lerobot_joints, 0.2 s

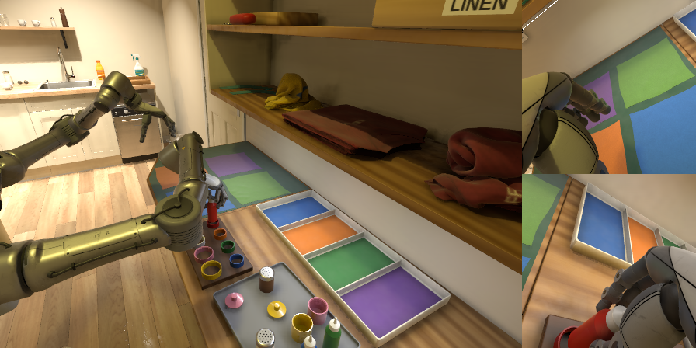R joints 86 33 -61 82 -129 102 -93, 698 -46 115, 0 -1 -100, 86 -50 0, 28, tips 15 27 134, 26 70 135, 6 72 135, -11 46 60. L joints 74 62 -34 116 71 -104 61, 637 245 302, 0 0 -100, -100 0 0, 104, tips 9 10 133, 25 -112 135, 7 -113 135, -11 -113 131. Torso joints 580. Base. Camera 280 -839 699, 56 69 -46, 78 -62 2
{"right_j1.pos": 85.6, "right_j2.pos": 33.4, "right_j3.pos": -61.0, "right_j4.pos": 81.5, "right_j5.pos": -129.2, "right_j6.pos": 101.9, "right_j7.pos": -93.1, "right_grip.pos": 27, "right_thumb_x.pos": 14.7, "right_thumb_y.pos": 27.1, "right_thumb_z.pos": 133.9, "right_index_x.pos": 25.9, "right_index_y.pos": 70.4, "right_index_z.pos": 135.3, "right_middle_x.pos": 6.5, "right_middle_y.pos": 71.9, "right_middle_z.pos": 135.1, "right_ring_x.pos": -10.9, "right_ring_y.pos": 46.3, "right_ring_z.pos": 60.0, "left_j1.pos": 74.4, "left_j2.pos": 62.0, "left_j3.pos": -34.1, "left_j4.pos": 116.4, "left_j5.pos": 70.7, "left_j6.pos": -103.6, "left_j7.pos": 60.7, "left_grip.pos": 100, "left_thumb_x.pos": 8.8, "left_thumb_y.pos": 9.9, "left_thumb_z.pos": 133.1, "left_index_x.pos": 24.9, "left_index_y.pos": -112.5, "left_index_z.pos": 134.8, "left_middle_x.pos": 6.5, "left_middle_y.pos": -112.6, "left_middle_z.pos": 135.3, "left_ring_x.pos": -11.3, "left_ring_y.pos": -113.2, "left_ring_z.pos": 131.3, "t1.pos": 579.6, "forward.pos": 0.0, "left.pos": 0.0, "turn_left.pos": 0.0}

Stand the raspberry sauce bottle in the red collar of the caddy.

{"right_j1.pos": 85.6, "right_j2.pos": 33.3, "right_j3.pos": -61.0, "right_j4.pos": 81.5, "right_j5.pos": -129.3, "right_j6.pos": 102.0, "right_j7.pos": -93.1, "right_grip.pos": 13, "right_thumb_x.pos": 15.2, "right_thumb_y.pos": 48.1, "right_thumb_z.pos": 127.8, "right_index_x.pos": 23.2, "right_index_y.pos": 59.4, "right_index_z.pos": 131.4, "right_middle_x.pos": 6.0, "right_middle_y.pos": 62.0, "right_middle_z.pos": 131.6, "right_ring_x.pos": -10.9, "right_ring_y.pos": 45.7, "right_ring_z.pos": 60.3, "left_j1.pos": 74.4, "left_j2.pos": 62.0, "left_j3.pos": -34.1, "left_j4.pos": 116.4, "left_j5.pos": 70.7, "left_j6.pos": -103.6, "left_j7.pos": 60.7, "left_grip.pos": 100, "left_thumb_x.pos": 8.8, "left_thumb_y.pos": 9.9, "left_thumb_z.pos": 133.1, "left_index_x.pos": 24.9, "left_index_y.pos": -112.5, "left_index_z.pos": 134.8, "left_middle_x.pos": 6.5, "left_middle_y.pos": -112.6, "left_middle_z.pos": 135.3, "left_ring_x.pos": -11.3, "left_ring_y.pos": -113.2, "left_ring_z.pos": 131.3, "t1.pos": 579.7, "forward.pos": 0.0, "left.pos": 0.0, "turn_left.pos": 0.0}
